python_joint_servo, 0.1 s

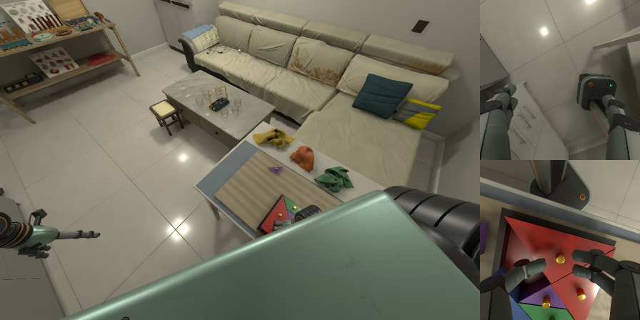R joints -46 16 123 19 -75 -42, 167 -253 864, 0 13 -99, 65 75 10, 33, tips 0 -26 130, 12 24 131, -12 24 131. L joints -15 71 105 68 -81 104, 380 492 1029, 0 0 -100, 0 -100 0, 126, tips 0 75 145, 12 -74 147, -12 -74 147. Torso joints 885. Base. Head -20 56. Camera 118 -23 1635, 53 -19 -83, -34 -94 0
right.servo_j([-0.805, 0.272, 2.155, 0.323, -1.314, -0.740])
right.gripper.move(0.033)
right.move_thumb(0.000, -0.026, 0.130)
right.move_index(0.012, 0.024, 0.131)
right.move_middle(-0.012, 0.024, 0.131)
left.servo_j([-0.257, 1.244, 1.832, 1.193, -1.406, 1.821])
left.gripper.move(0.126)
left.move_thumb(0.000, 0.075, 0.145)
left.move_index(0.012, -0.074, 0.147)
left.move_middle(-0.012, -0.074, 0.147)
torso.move(0.885)
base.move(0.000, 0.000, 0.000)
head.move(-0.349, 0.976)

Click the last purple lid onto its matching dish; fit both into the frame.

right.servo_j([-0.798, 0.276, 2.151, 0.327, -1.317, -0.738])
right.gripper.move(0.027)
right.move_thumb(0.000, -0.022, 0.130)
right.move_index(0.012, 0.020, 0.131)
right.move_middle(-0.012, 0.019, 0.131)
